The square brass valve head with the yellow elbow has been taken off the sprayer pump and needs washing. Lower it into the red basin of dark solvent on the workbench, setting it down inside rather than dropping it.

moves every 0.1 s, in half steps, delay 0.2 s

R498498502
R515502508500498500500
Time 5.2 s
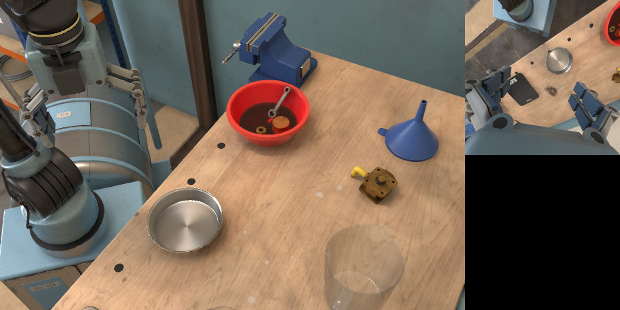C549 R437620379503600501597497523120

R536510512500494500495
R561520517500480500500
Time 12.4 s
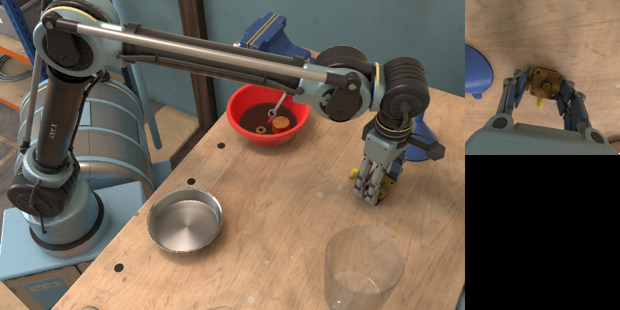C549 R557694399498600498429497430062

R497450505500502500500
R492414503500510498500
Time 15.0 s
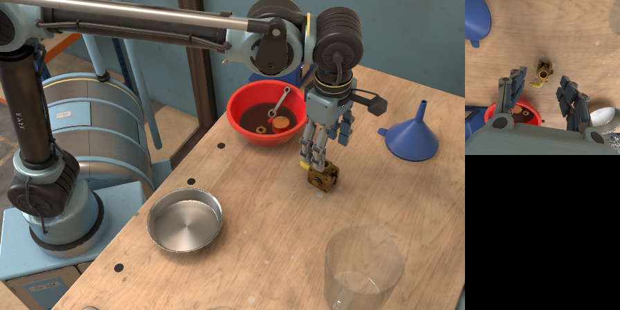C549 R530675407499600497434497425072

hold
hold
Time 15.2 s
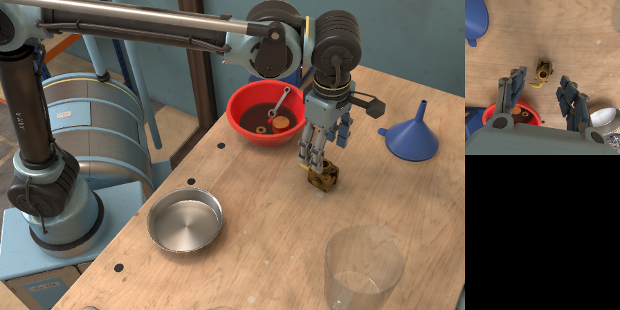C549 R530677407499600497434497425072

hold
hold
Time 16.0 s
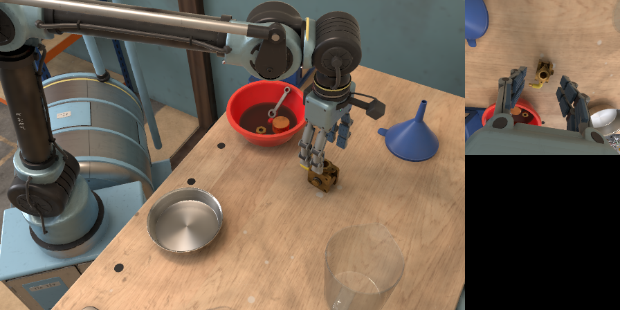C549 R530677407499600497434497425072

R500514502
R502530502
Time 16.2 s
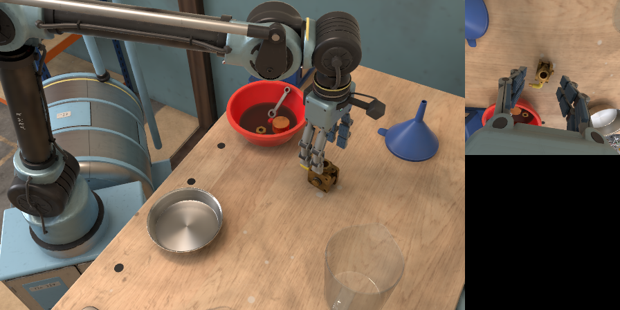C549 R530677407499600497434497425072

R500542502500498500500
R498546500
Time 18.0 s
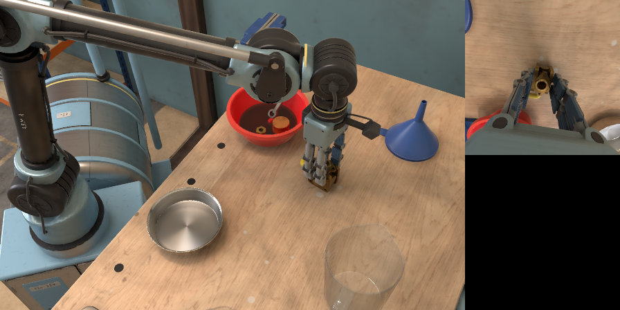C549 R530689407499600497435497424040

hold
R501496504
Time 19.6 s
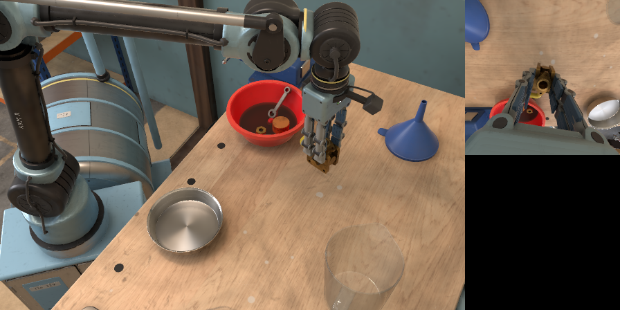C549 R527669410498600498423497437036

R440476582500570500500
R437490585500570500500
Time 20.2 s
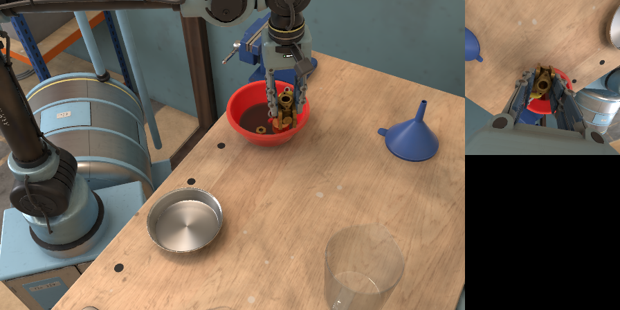C549 R507663433498600498400498505036

R436514579500552500500
R455520562500534502500
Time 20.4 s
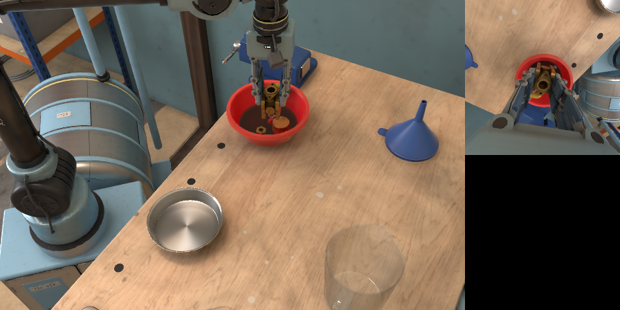C549 R499664441497600499404498527036

R476524540
R491520522
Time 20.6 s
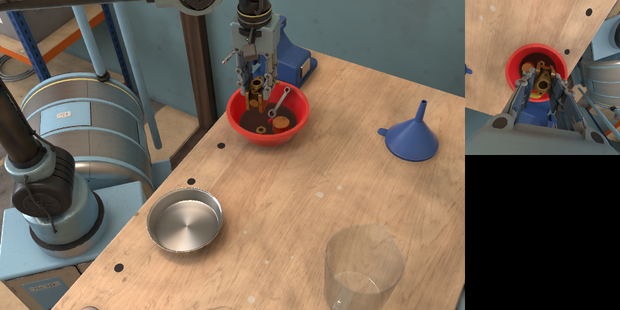C549 R494666448497600499409498540036

R494514515
R497506509
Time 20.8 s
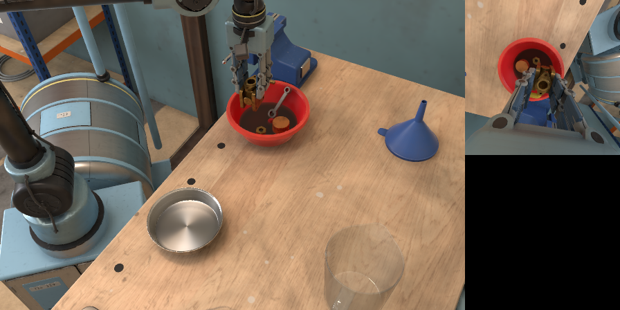C549 R492668450496600500409497542036

hold
hold
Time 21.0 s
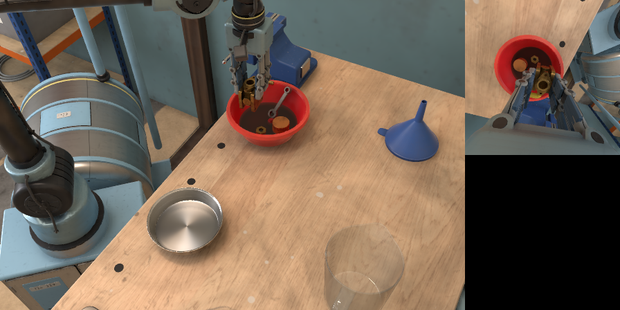C549 R492669451496600500409497541036

R504516514
R507536521
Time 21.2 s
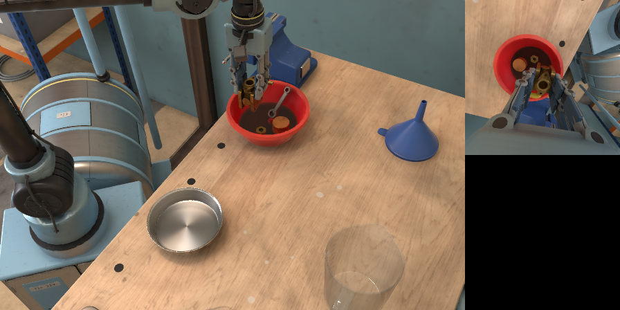C549 R492669451496600500409497541036

R507552521
R504554512
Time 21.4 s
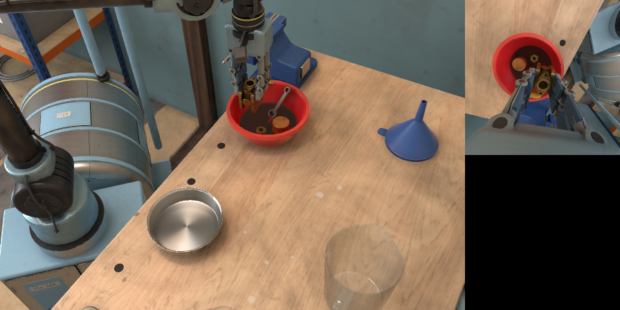C549 R493673453496600500409497541036

R501552508
R501546504
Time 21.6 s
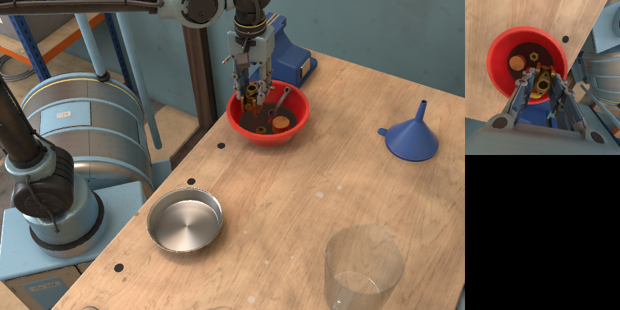C549 R493679454496600500409497541036

R499532504
R500518502
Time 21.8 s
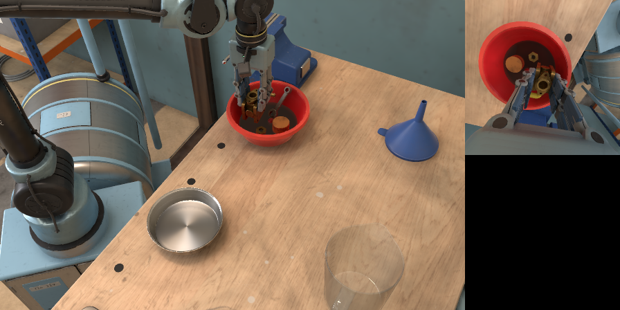C549 R493684454496600500409497541036

R501510504
R500506502
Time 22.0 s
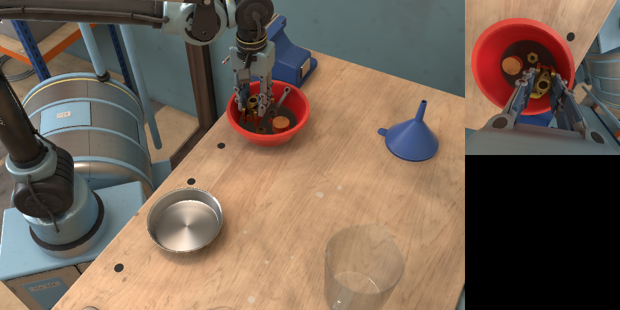C549 R493686454496600500409497541036

hold
hold
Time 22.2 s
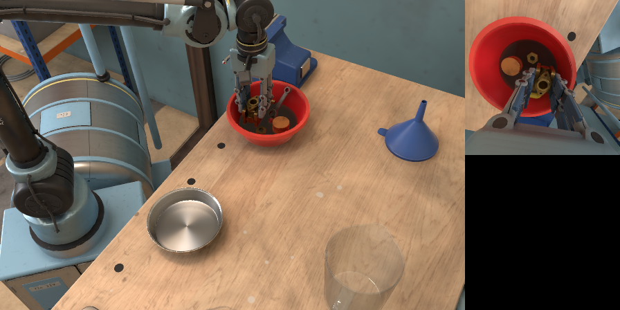C549 R494687454496600500409497541036

R500498502
hold
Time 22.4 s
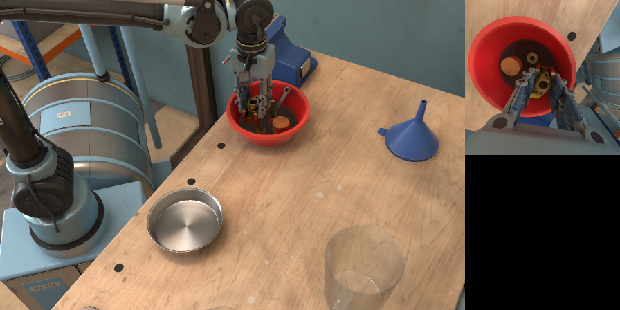C549 R494687454496600500409497541036

hold
hold
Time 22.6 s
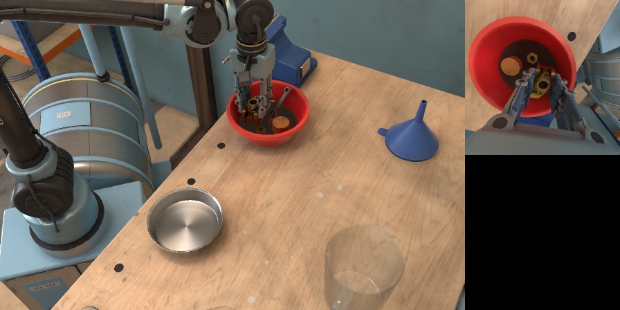C549 R494687454496600500409497541036

R498498502500500500514
R498498502500500500509
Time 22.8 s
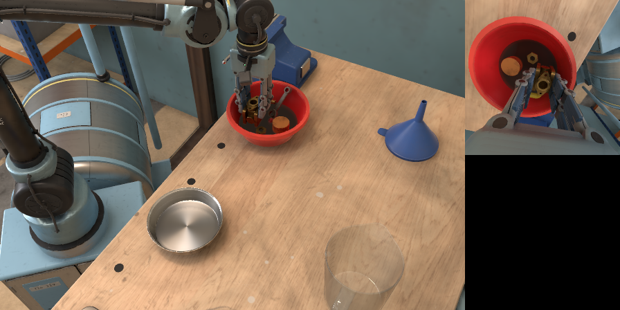C549 R494687454496600500409497541036

hold
hold
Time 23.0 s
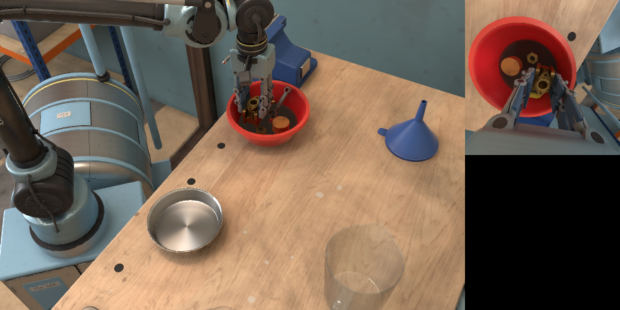C549 R493687454496600500409497541048

R501492504
R503472504
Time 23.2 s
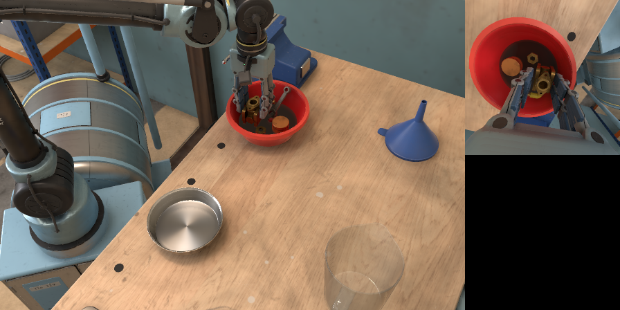C549 R493687454496600500409497541045

R503448504
R500424502
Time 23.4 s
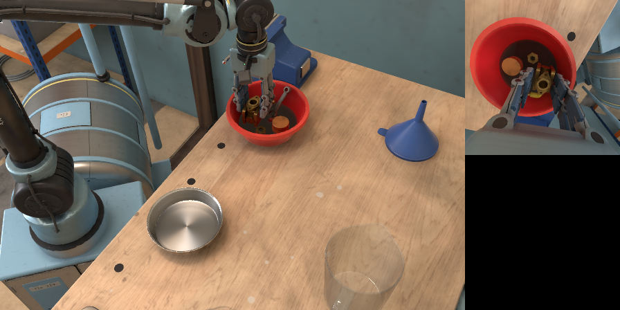C549 R494685455496600500409497541045

R498410502
R496404503
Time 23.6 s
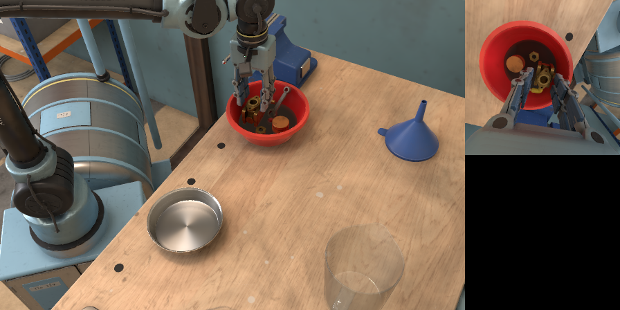C549 R494678455496600500409497541045

R496410503500500498540
R499424504500500498540
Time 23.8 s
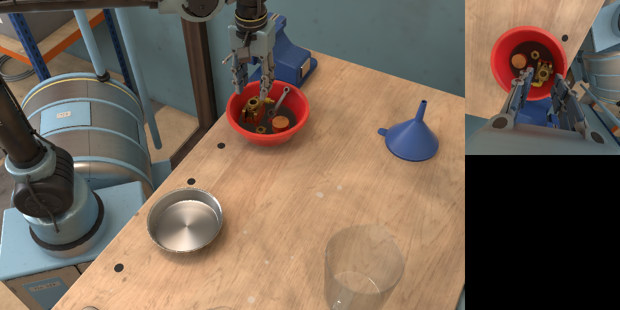C549 R494668454496600500409497541045

R501446506500500500540
R501472506500500500536
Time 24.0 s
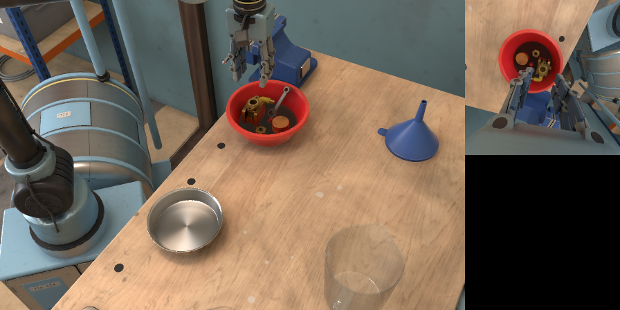C549 R493660455497600500409497541066

hold
hold
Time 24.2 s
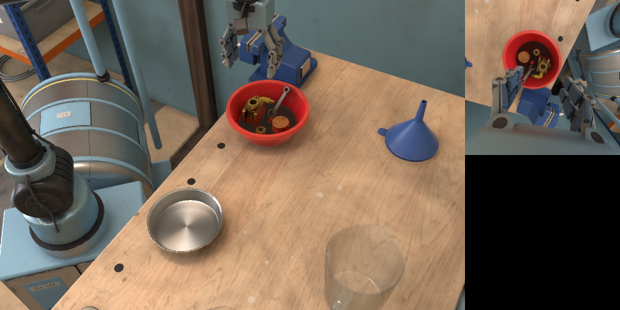C549 R494656455497600500409497541096

hold
hold
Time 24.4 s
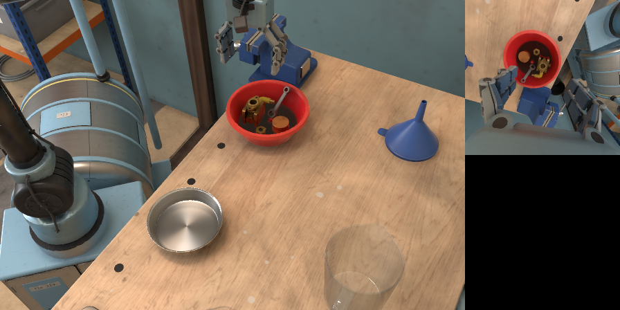C549 R493656455497600500409497541102

hold
hold
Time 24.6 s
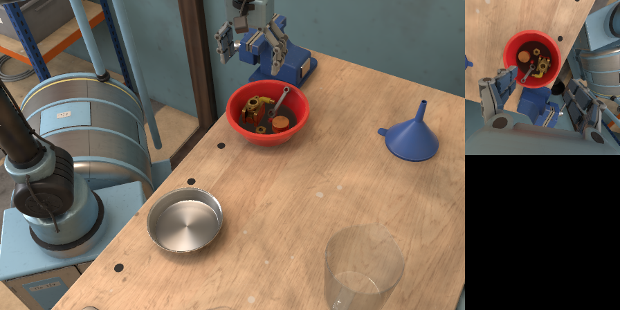C549 R493656455497600500409497541102

hold
hold
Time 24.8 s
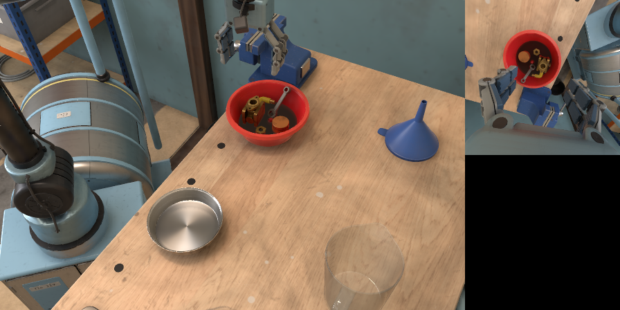C549 R493656455497600500409497541102

hold
hold
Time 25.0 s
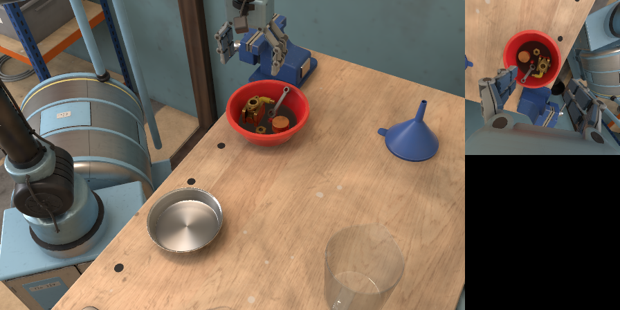C549 R493656455497600500409497541102

hold
hold
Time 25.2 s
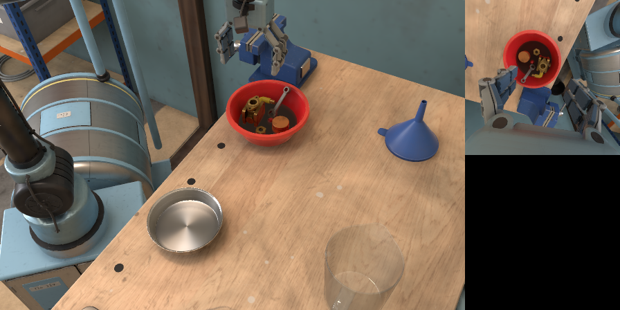C549 R493656455497600500409497541102

hold
hold
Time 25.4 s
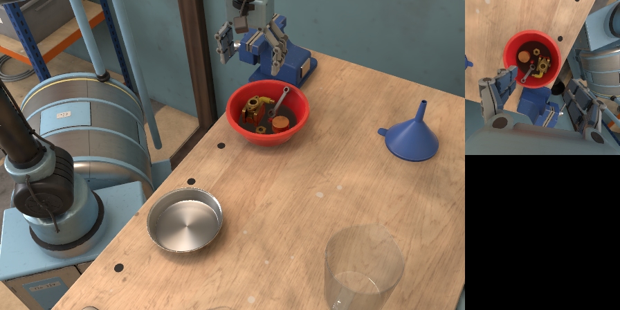C549 R493656455497600500409497541102

hold
hold
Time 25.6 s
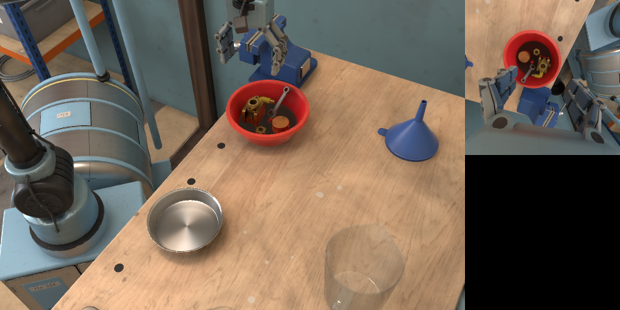C549 R493656455497600500409497541102

done
